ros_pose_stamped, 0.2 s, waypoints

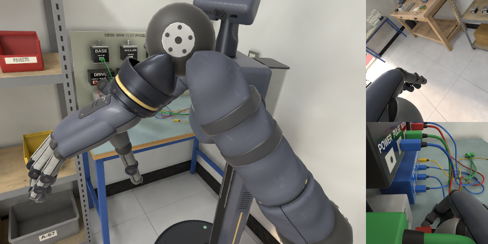R 407 -670 70, 5 -62 -78, -100 -8 0, 1, tips 15 35 124, 16 57 125, 7 44 65, -10 42 59, -21 41 53. L 389 470 431, 0 0 -100, -100 0 0, 96, tips 15 12 123, 21 -106 124, 4 -106 125, -13 -107 122, -28 -104 102. Base. Camera 331 745 666, -19 -87 -46, -98 17 9
right_pose: {position: {x: 0.4073, y: -0.6696, z: 0.0698}, orientation: {x: 0.694, y: -0.640, z: 0.243, w: 0.225}}
right_gripper: {position: 0.0007}
right_thumb: {thumb_x: 0.0146, thumb_y: 0.0350, thumb_z: 0.1242}
right_index: {index_x: 0.0160, index_y: 0.0571, index_z: 0.1253}
right_middle: {middle_x: 0.0067, middle_y: 0.0442, middle_z: 0.0654}
right_ring: {ring_x: -0.0097, ring_y: 0.0417, ring_z: 0.0586}
right_little: {little_x: -0.0212, little_y: 0.0405, little_z: 0.0531}
left_pose: {position: {x: 0.3894, y: 0.4701, z: 0.4315}, orientation: {x: 0.707, y: -0.707, z: 0.002, w: 0.000}}
left_gripper: {position: 0.0960}
left_thumb: {thumb_x: 0.0150, thumb_y: 0.0120, thumb_z: 0.1231}
left_index: {index_x: 0.0211, index_y: -0.1056, index_z: 0.1242}
left_middle: {middle_x: 0.0040, middle_y: -0.1062, middle_z: 0.1253}
left_ring: {ring_x: -0.0126, ring_y: -0.1069, ring_z: 0.1215}
left_little: {little_x: -0.0281, little_y: -0.1044, little_z: 0.1022}
base: {forward: 0.0000, left: 0.0000, turn_left: 0.000}

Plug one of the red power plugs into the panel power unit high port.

right_pose: {position: {x: 0.4099, y: -0.6761, z: 0.0696}, orientation: {x: 0.694, y: -0.641, z: 0.242, w: 0.221}}
right_gripper: {position: 0.0006}
right_thumb: {thumb_x: 0.0163, thumb_y: 0.0402, thumb_z: 0.1229}
right_index: {index_x: 0.0169, index_y: 0.0514, index_z: 0.1235}
right_middle: {middle_x: 0.0067, middle_y: 0.0443, middle_z: 0.0649}
right_ring: {ring_x: -0.0098, ring_y: 0.0417, ring_z: 0.0586}
right_little: {little_x: -0.0209, little_y: 0.0406, little_z: 0.0532}
left_pose: {position: {x: 0.3894, y: 0.4700, z: 0.4316}, orientation: {x: 0.707, y: -0.707, z: 0.002, w: 0.000}}
base: {forward: 0.0002, left: 0.0000, turn_left: 0.000}
